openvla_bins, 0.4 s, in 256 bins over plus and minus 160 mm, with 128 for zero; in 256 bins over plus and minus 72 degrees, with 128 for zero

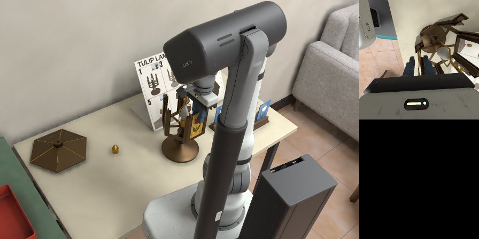R 65 -8 1298, -8 74 67, -62 -56 54, 22. Base. Camera 1826, 8 -74 -67

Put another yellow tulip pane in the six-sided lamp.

129 120 121 128 128 128 52 128 128 128
